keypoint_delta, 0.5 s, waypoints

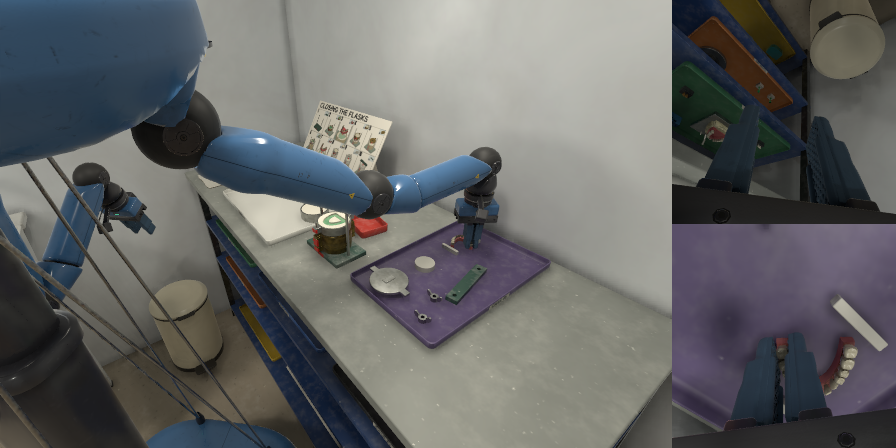R 327 557 786, 0 100 0, -100 0 5, 9. L -598 527 891, 7 91 41, -98 -1 18, 38. Base. Camera 580, -3 52 85, 100 6 0

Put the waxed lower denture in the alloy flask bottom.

R500479500496500501505500500 L500500500 B500500500
